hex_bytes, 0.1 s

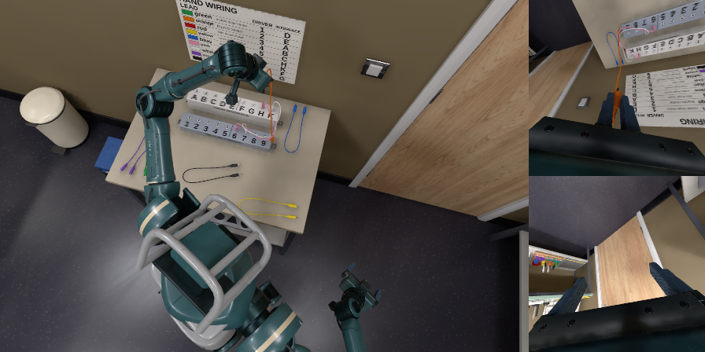R 387 1245 91, 52 71 48, -68 0 73, 110. L 19 828 606, 34 87 36, -73 0 69, 12. Base. Camera 1344, 3 93 35, 100 -3 0

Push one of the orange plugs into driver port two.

8008008008008008000007FB85F7CF800800800FFB800800800
